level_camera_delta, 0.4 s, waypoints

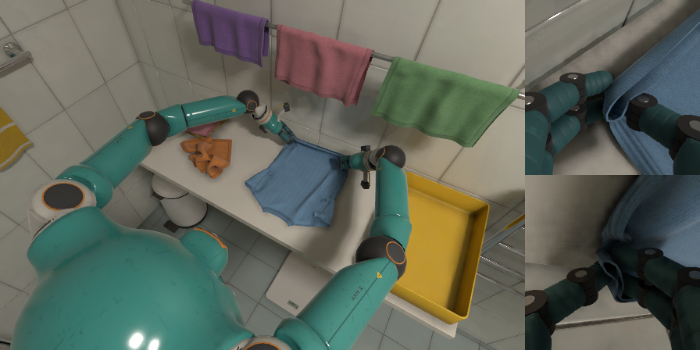R 267 780 646, -23 77 59, -97 -17 -15, 0, tips 0 -7 143, 12 7 145, -12 8 145. L 85 779 759, 62 78 6, 28 -14 -95, 0, tips 0 7 143, 12 -8 145, -12 -8 145. Base. Camera 1667, -2 79 61, 100 2 0

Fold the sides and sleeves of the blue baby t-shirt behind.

R505499501494501493520t500489502i500510501m500510502 L498499505503498508520t500513502i500491502m500491502 B500499500
